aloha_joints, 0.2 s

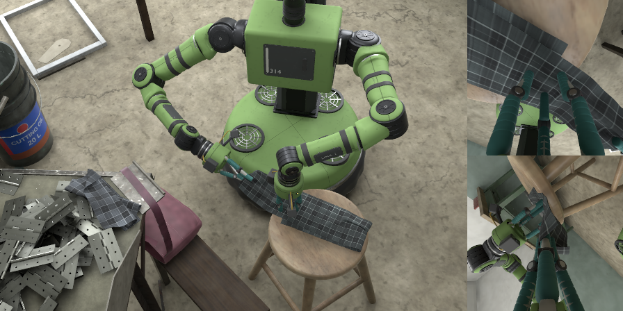R joints 29 60 -48 118 111 -29 35, 441 -66 502, 30 90 -31, -10 -29 -95, 4. L joints 100 22 -110 93 98 -73 -69, 482 64 463, 0 0 -100, 68 -73 0, 41. Torso joints 272. Camera 1305 186 1872, -56 -19 -81, -23 97 -7
[1.737, 0.386, -1.921, 1.626, 1.717, -1.280, -1.201, 0.40, 0.502, 1.042, -0.846, 2.068, 1.943, -0.509, 0.604, 0.04, 0.272]

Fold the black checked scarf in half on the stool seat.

[1.730, 0.376, -1.918, 1.622, 1.717, -1.274, -1.193, 0.40, 0.507, 1.052, -0.848, 2.077, 1.936, -0.508, 0.614, 0.00, 0.272]
